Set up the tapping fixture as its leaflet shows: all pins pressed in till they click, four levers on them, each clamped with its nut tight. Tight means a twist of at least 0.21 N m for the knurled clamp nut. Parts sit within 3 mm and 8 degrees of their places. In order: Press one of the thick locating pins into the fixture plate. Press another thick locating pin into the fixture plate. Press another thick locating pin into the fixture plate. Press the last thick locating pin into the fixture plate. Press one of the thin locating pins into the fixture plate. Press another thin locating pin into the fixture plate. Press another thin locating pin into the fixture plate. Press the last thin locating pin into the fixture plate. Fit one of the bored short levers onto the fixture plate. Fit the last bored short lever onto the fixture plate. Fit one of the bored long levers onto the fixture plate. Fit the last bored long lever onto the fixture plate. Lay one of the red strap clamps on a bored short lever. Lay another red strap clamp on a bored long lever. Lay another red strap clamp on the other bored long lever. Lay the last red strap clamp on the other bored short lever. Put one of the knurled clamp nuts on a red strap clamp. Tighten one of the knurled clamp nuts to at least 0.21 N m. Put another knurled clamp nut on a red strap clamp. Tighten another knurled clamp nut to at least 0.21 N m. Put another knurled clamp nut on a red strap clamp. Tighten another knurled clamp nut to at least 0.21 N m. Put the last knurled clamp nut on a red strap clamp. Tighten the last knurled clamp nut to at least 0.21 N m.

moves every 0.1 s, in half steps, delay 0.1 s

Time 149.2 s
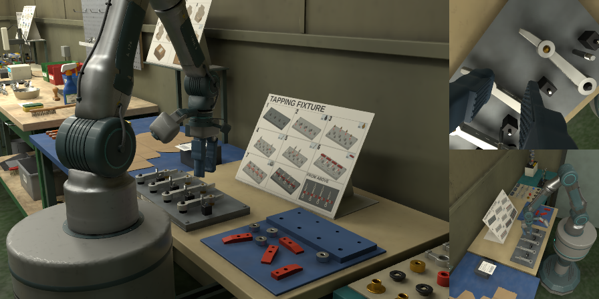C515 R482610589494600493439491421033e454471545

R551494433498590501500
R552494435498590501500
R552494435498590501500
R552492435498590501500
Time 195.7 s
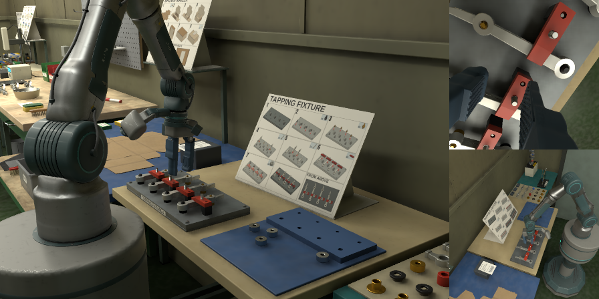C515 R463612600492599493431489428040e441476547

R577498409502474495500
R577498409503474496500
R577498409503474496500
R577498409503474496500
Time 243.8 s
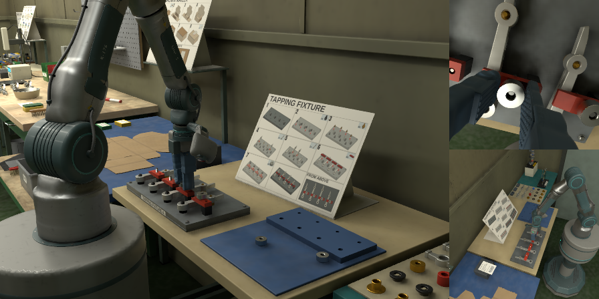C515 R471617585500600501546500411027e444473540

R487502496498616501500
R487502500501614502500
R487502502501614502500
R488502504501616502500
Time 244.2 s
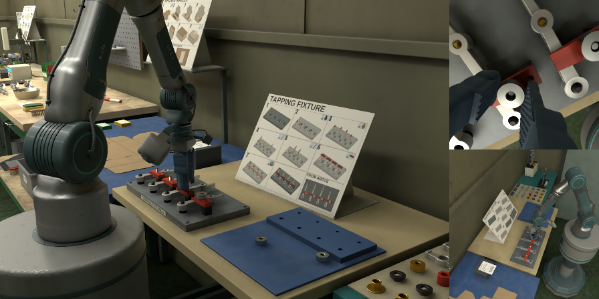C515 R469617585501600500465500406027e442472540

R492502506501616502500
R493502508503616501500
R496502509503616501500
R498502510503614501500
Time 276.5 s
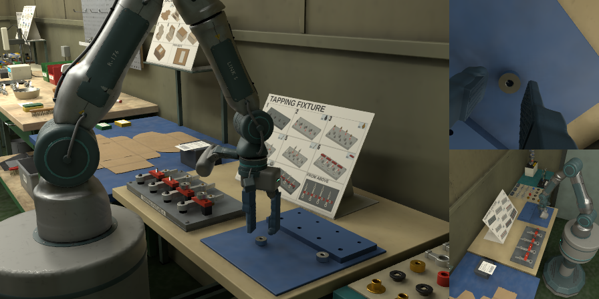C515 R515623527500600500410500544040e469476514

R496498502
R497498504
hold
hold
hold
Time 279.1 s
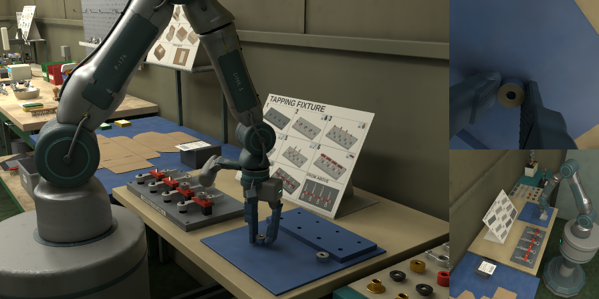C515 R516629527500600500410500544027e474479515

R461456551500444500500
R451462570500426500500
R442466579500414500500
R440466580501410502500
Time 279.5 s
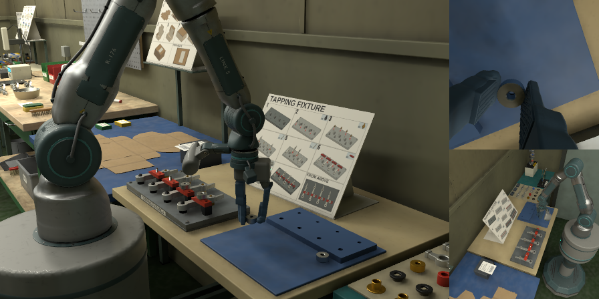C515 R509620537501600500400501509027e464473518

R441466582501410502500
R439468583501410502500
R439476583501408502500
R439482583501408502500
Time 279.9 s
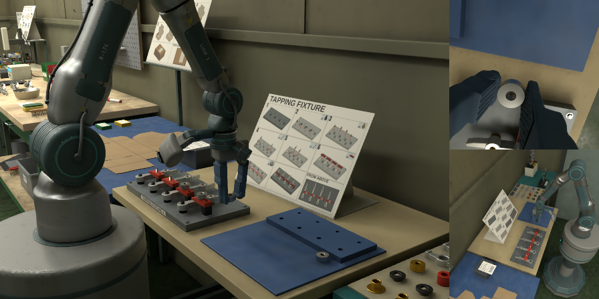C515 R497613554501600499416500446027e453470523

R441488582501410502500
R441492582503410501500
R441496582503408501500
R439496583501408502500
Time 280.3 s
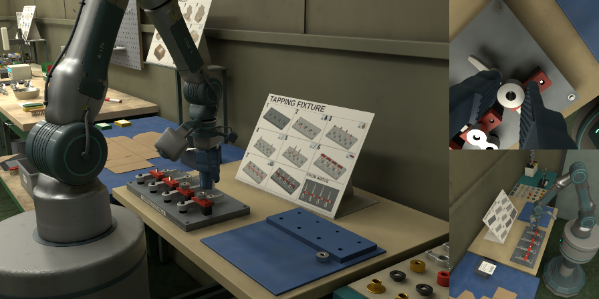C515 R484611571501600499467500406027e446470530

R440496585501408502500
R442496584503410501500
R442496579503410501500
R444494576501414502500
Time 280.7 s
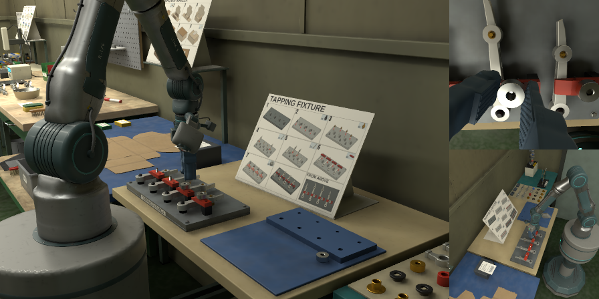C515 R472610589501600499533499406027e441471538

R453496567501426502500
R462500553501442502500
R475506535504462503500
R486512516503478501500
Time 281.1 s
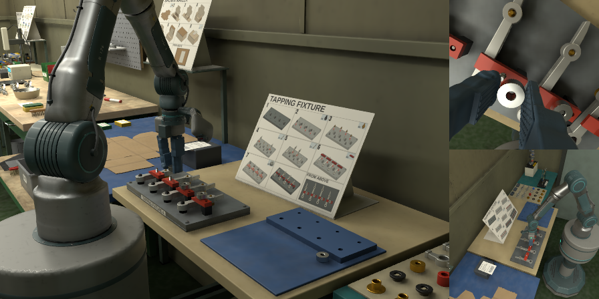C515 R462610603500600499577499436027e437474545

R496510505
R498502501
hold
hold
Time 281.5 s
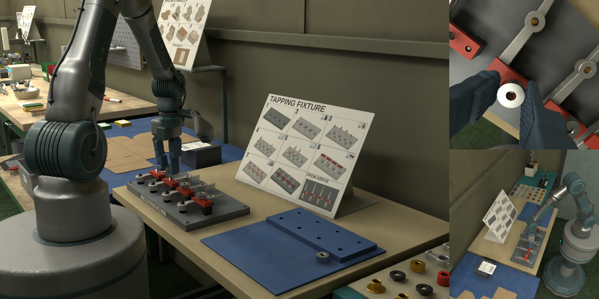C515 R460612606500600500583500444027e437475548

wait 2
R502498495
hold
R502496495
hold
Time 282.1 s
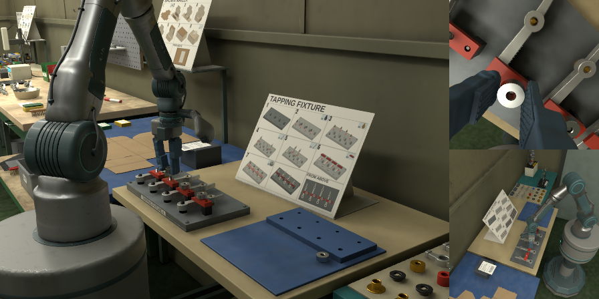C515 R460612606500600500583500444027e437475548

hold
hold
R498506496
R497514495
R499516494
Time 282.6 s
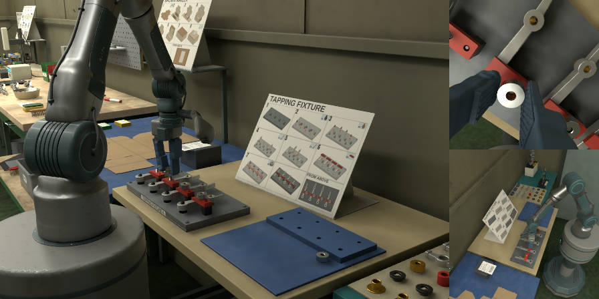C515 R460613605500600500583500444027e437475548

R500512496
R501510497
R499508498
R499504498
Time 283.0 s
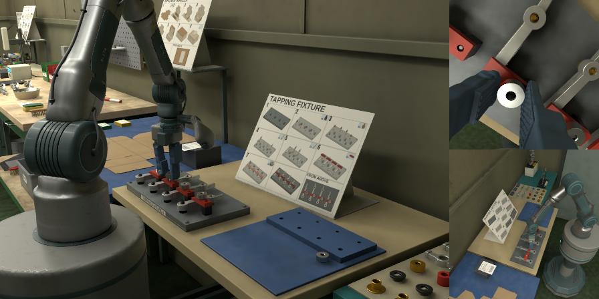C515 R460617605500600500583500444027e438477550

hold
hold
R496500493500546500500
R493500490500592500500
R488500490500614500500
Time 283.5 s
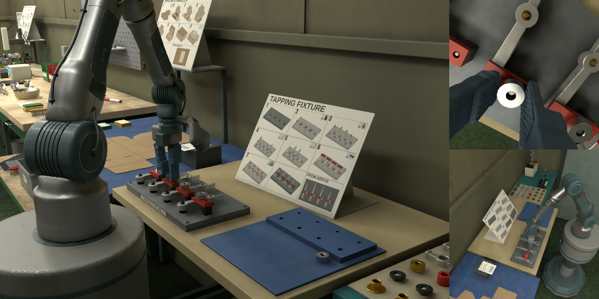C515 R460617605500600500569500427027e438477550

R487500493501614502500
R487500496501614502500
R487500497501614502500
R487500500501614502500
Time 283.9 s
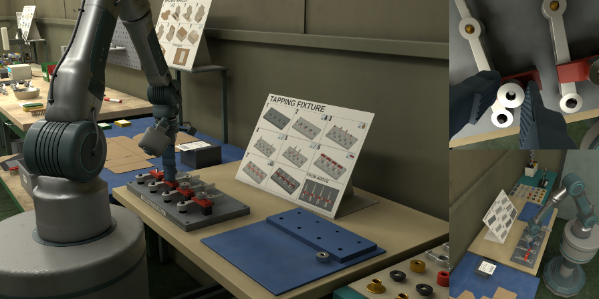C515 R457617604501600500493500400027e437476550

R487500502501616502500
R489500505501616502500
R492500506501614502500
R493500508503614501500
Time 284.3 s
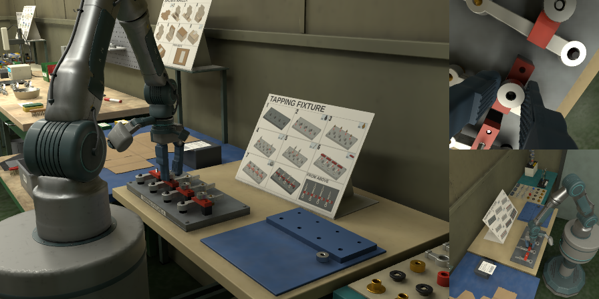C515 R455617605501600499421500438027e436477550

R496500509503616501500
R498500510502616499500
R503500510502616499500
R505500509502614499500
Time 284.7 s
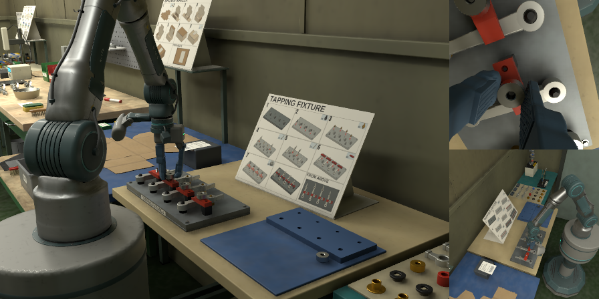C515 R454617608500600499401501517027e435477552

R506500508502614499500
R510500506502616499500
R511500503502616499500
R512500501501616497500
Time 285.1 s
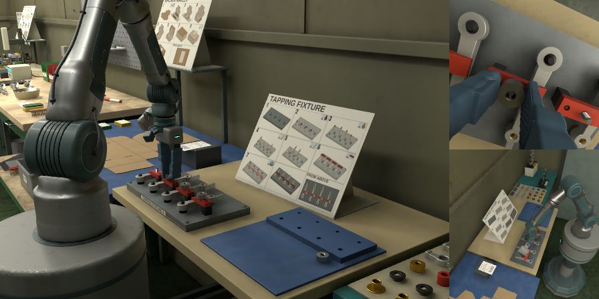C515 R455617610499600499446500584027e436478553

R513500498499614498500
R513500495499614498500
R512500494499616498500
R512500492499616498500
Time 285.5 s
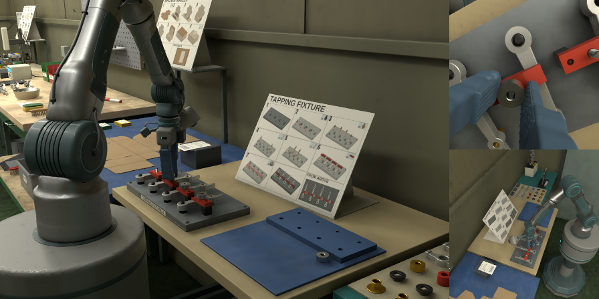C515 R458617610499600500526500597027e438479553

R510500488499614498500
R509500486499614498500
R506500486497616499500
R503500485497616499500
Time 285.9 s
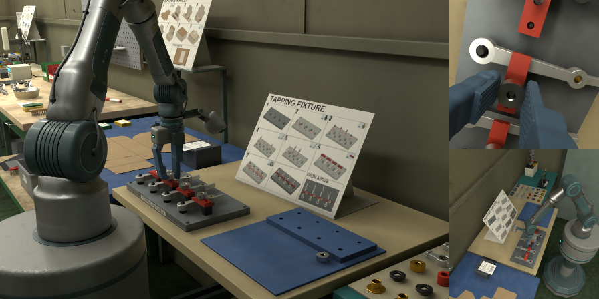C515 R460617609499600501589500546027e439478552

R501502484497606499510
R499502489497568499508
hold
R498500496500504500500
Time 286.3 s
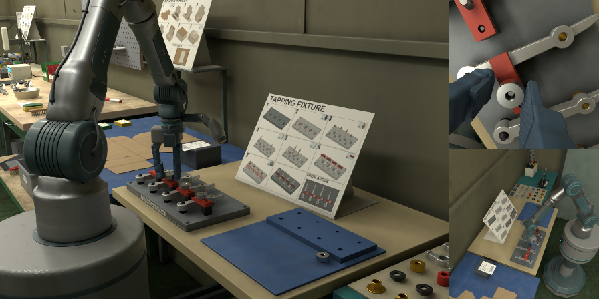C515 R461617607500600500599500486035e439478551

hold
R498496496500500500500
hold
hold
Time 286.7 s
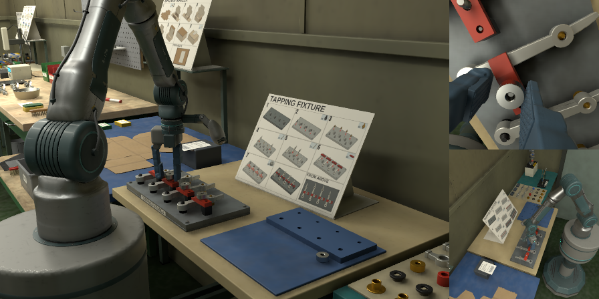C515 R461618607500600500599500485035e439478551

R502494504500450500500
R503492510500400500500
R500492513500378500500
R494496514501378502500
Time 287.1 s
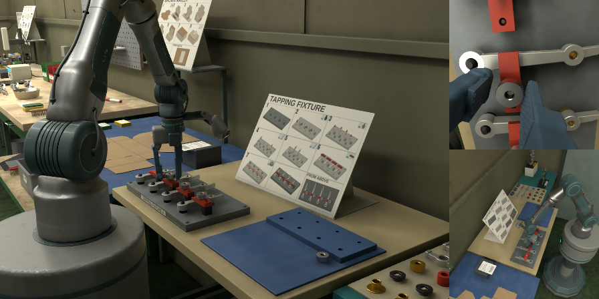C515 R461617608500600499595500530035e439478552

R490498512501376502500
R486498507503376501500
R484496504503378501500
R482496500501378502500
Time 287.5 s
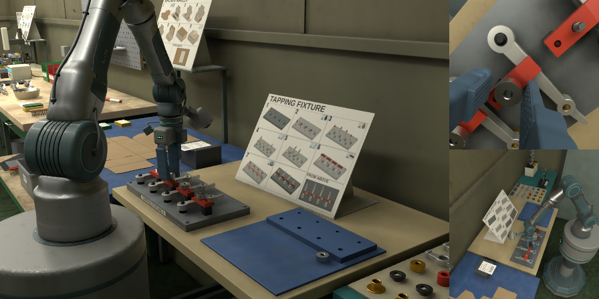C515 R459617611500600500535500594035e438479553

R482498496500378500500
R483498493501378502500
R484498490501378502500
R486498487501378502500
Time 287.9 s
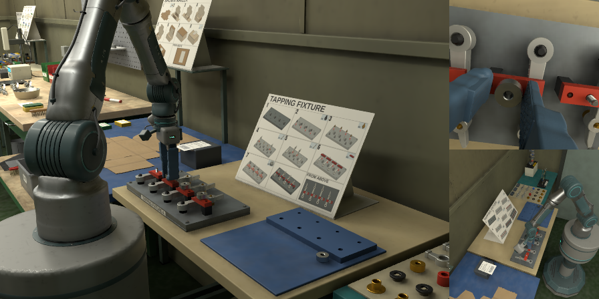C515 R455617610500600499449501586035e436479553

R490496485501378502500
R493496481501378502500
R496498479500378500500
R501498479500378500500
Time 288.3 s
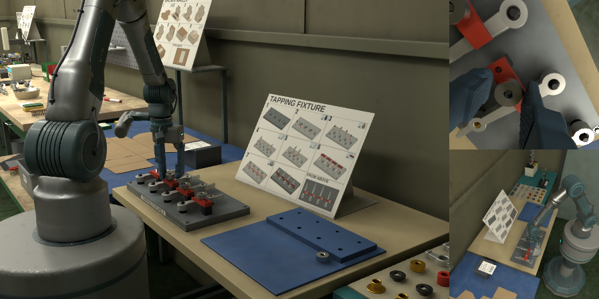C515 R453617608500600500401500514035e435477552

R503498480498376501500
R509496482498376501500
R511498486500378500500
R513498486500378500500
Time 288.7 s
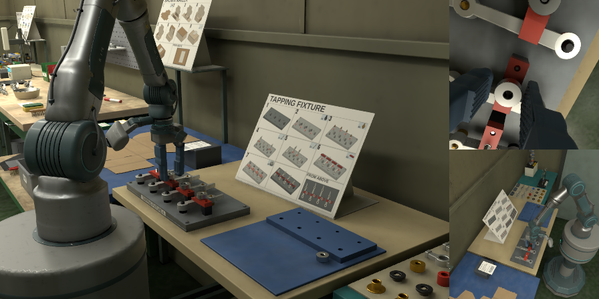C515 R454617604500600500428500431035e435476550

R514498488500378500500
R517496494500378500500
R517496498499378498500
R517498503499378498500
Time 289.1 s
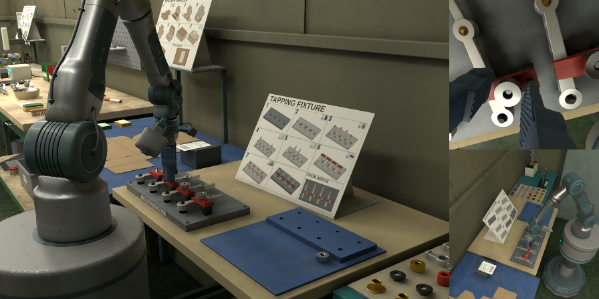C515 R458617603499600501508501400035e437476549

R513500507500378500500
R509500509500386500465
R505500506502426499500
hold
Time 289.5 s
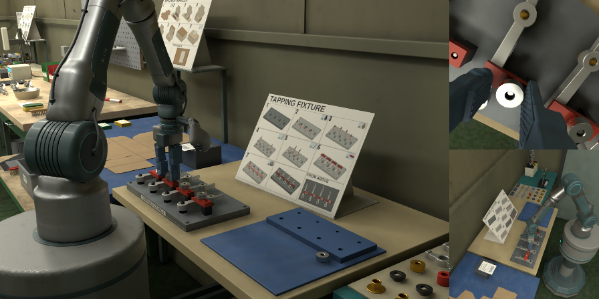C515 R460617605499600500580500440035e439477550

hold
hold
R500496496500500500500
hold
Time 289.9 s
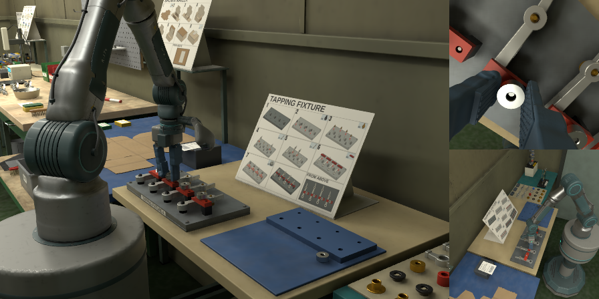C515 R460617605500600500583500444026e439477551

hold
R495496491500552500500
R490496489500602500500
R487496488500622500500
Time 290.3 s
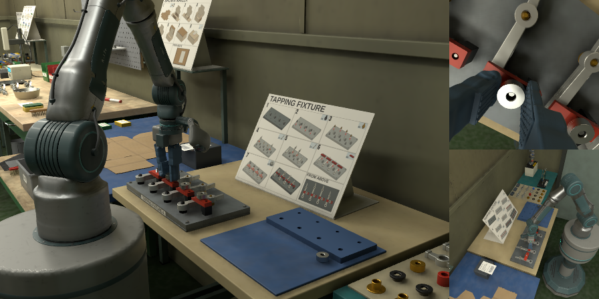C515 R459617605500600500567500425026e438477550

R486496491500622500500
R485496497500622500500
R486498498501622502500
R485498501501622502500
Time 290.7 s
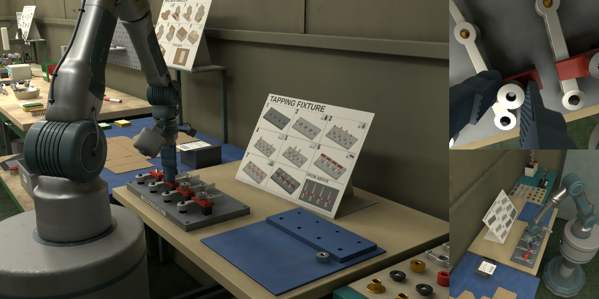C515 R457617604502600500484500401026e437476550

R487498505501622502500
R488496508501622502500
R491498509503622501500
R495498512503624501500
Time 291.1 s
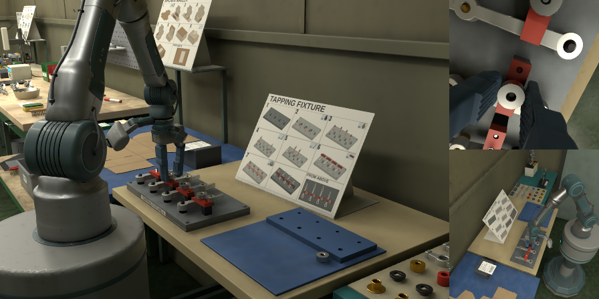C515 R454617605501600498413500451026e436477551

R497498513503624501500
R502498513504622498500
R504498512504622498500
R507498510502622499500
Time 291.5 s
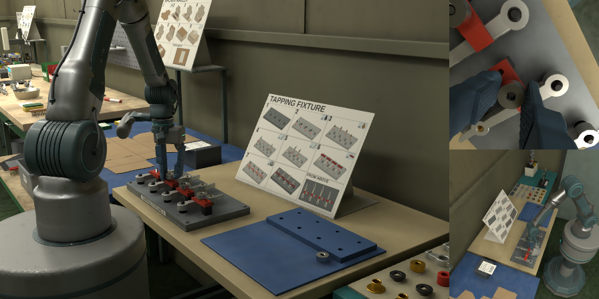C515 R454617608500600499407501538026e436478553

R511498508502622499500
R512498505501622497500
R514498502501622497500
R515498499501622497500
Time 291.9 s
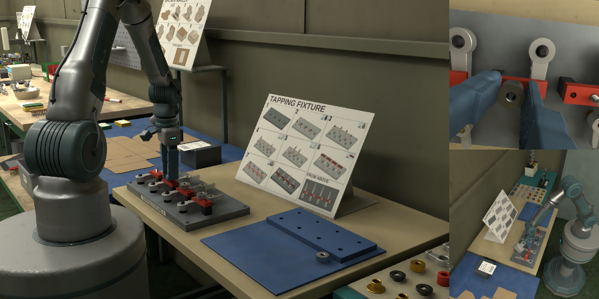C515 R456618610499600499472500596026e437479554

R513498495501622497500
R514498493498622496500
R512498489498622496500
R511498486499622498500
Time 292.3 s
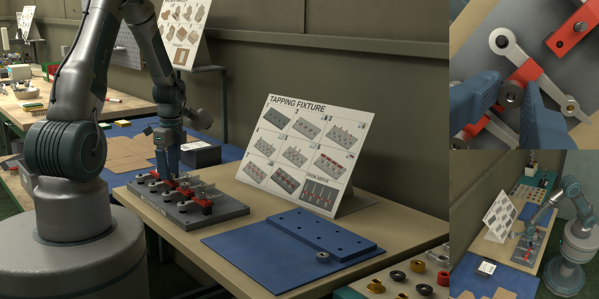C515 R459618610499600500558501582026e438479553

R508498485499622498500
R504498482497622499500
R503498483497614499510
R500498487497572499509
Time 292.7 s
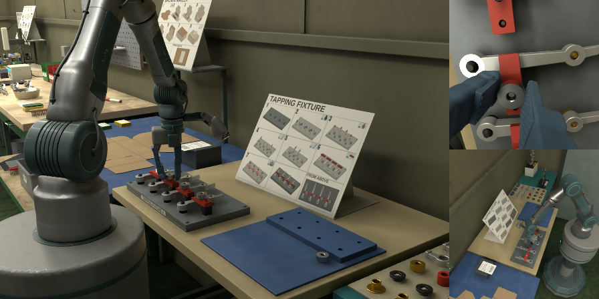C515 R460618607499600501600501507026e439478552

hold
R499496498500502500500
hold
R499496498500500500500
hold
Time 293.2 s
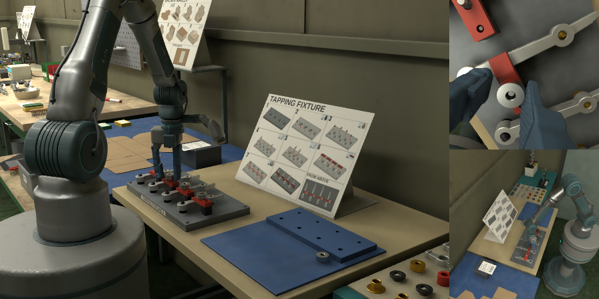C515 R461618606500600501599500485035e439478551

hold
R502494504500450500500
R504492512500400500500
R500494513500378500500
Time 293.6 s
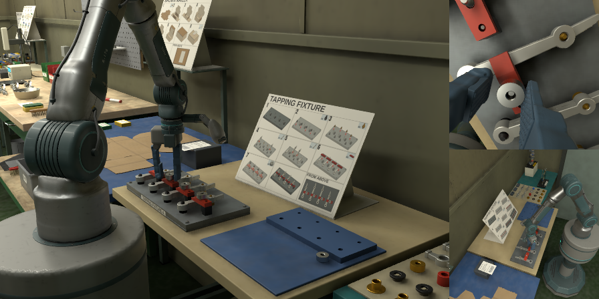C515 R461617607500600500600500498035e439478552

R493496513501378502500
R489498510501376502500
R486498507501376502500
R484498504502378499500
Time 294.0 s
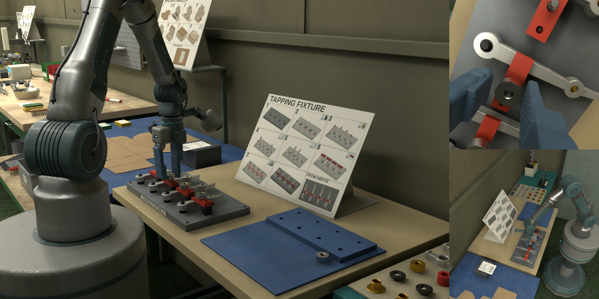C515 R460617610500600499564501577035e439479553

R483496502503378501500
R483496497501378502500
R483498493501378502500
R483498489501378502500
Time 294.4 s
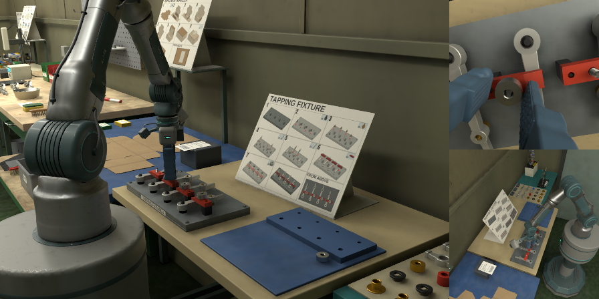C515 R457617611500600499480501598035e437479554

R486498487501378502500
R490496485500378500500
R493498481500378500500
R496498479500378500500
